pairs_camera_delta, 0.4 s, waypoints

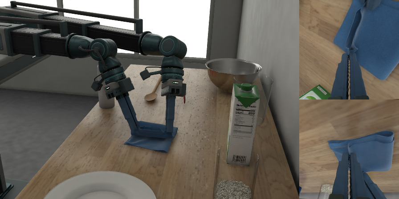R -45 76 972, 37 93 2, 62 -26 74, 3. L 56 84 956, -6 99 -14, -24 12 96, 2. Camera 488, 1 -92 -39

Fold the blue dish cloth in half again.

R: position x=-1 y=+4 z=-2 rotation rx=+0.2 ry=+0.7 rz=+2.0 grip=-3 | L: position x=-1 y=+5 z=-4 rotation rx=+1.5 ry=-1.1 rz=+0.1 grip=-2
